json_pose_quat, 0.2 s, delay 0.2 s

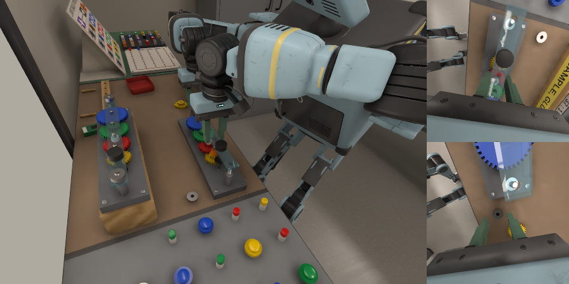R 377 -254 48, 0 0 -100, 96 -30 0, 40. L 482 -33 94, 0 0 -100, 96 -30 0, 29. Base. Camera 771 291 458, -50 -56 -66, -77 63 5
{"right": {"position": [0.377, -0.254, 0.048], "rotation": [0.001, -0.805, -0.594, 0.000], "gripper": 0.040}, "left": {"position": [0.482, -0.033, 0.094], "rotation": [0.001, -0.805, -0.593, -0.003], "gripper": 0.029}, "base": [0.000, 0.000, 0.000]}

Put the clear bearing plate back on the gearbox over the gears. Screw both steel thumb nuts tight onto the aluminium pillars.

{"left": {"position": [0.482, -0.033, 0.085], "gripper": 0.018}}
